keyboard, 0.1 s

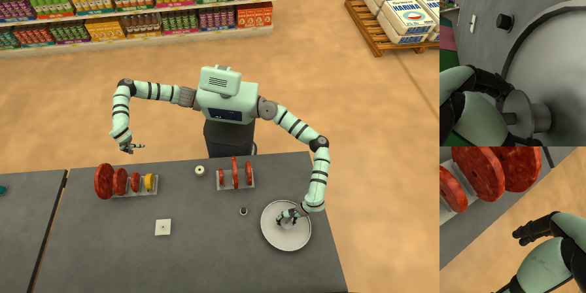R -489 985 592, 37 88 29, -92 39 -1, 81, tips 13 -10 103, 18 89 104, 3 89 105. L 251 1203 266, -4 91 -42, 100 1 -8, 48, tips 14 -8 104, 20 -68 105, 6 -71 105. Base. Camera 2051, -6 86 51, 100 6 0

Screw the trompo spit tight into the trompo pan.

L> x1 thumb 1 5 0 index 1 -2 1 middle -1 -2 0
